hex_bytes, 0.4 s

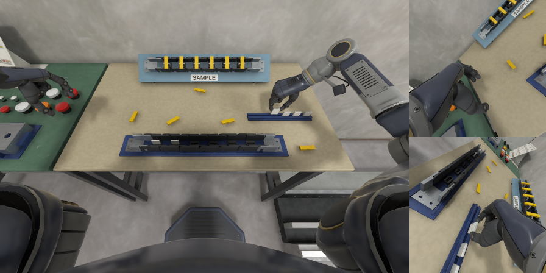R 286 463 420, 0 100 0, -100 0 0, 13, tips 15 27 124, 15 65 125, 7 44 69, -10 40 61, -21 40 55. L -435 338 331, 0 100 0, -18 0 -98, 64, tips 15 -7 125, 24 -86 126, 6 -86 126, -10 -40 66, -21 -40 59. Base. Head 0 58. Camera 1371, 0 85 53, 100 0 0

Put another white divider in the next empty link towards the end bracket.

994BA168F79D7FE800FFF8008008008008008008028027D680280D7DF7F88067E4800800800800800800545800800800800800800800800800800800800800800800800800800800800
